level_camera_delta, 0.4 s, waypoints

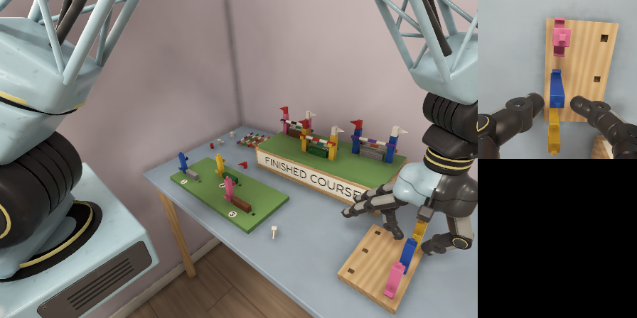R 307 422 343, -3 100 3, -69 -4 72, 30, tips 0 -28 175, 30 124 157, 0 26 178, -30 125 157. Base. Camera 544, -6 50 87, 99 12 0

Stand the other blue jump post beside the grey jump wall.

R500513500500500500486t500506501i500500500m500492500r500500500
